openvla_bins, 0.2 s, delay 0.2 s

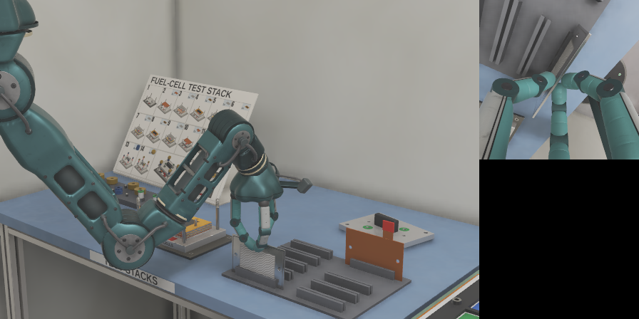R 31 159 1486, 0 96 28, -65 21 -73, 5, tips 0 -14 153, 10 6 151, -5 3 152. Base. Camera 641, 0 -96 -27

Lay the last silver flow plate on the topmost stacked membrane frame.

128 128 128 128 128 128 5 128 128 128 127 127 128 128 128 128 128 128 128
